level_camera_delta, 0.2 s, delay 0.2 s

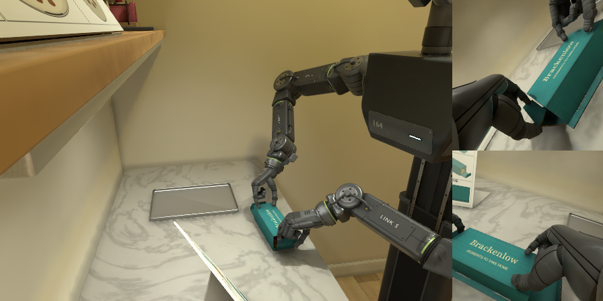R 117 525 848, 13 86 -49, -96 0 -26, 24, tips 14 14 105, 13 64 106, 5 37 62, -8 34 55, -18 33 50. L 161 543 691, -32 95 -2, 94 31 -14, 21, tips 12 -16 105, 13 -63 106, 5 -37 62, -8 -34 55, -18 -33 50. Base. Camera 1408, -1 37 93, 100 2 0

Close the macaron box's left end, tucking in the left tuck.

R501512500501500500507t493495500i498504500m500500500r500500500l500500500 L497493509503481504499t502500500i499503499m500500501r501500500l500501500 B500500500
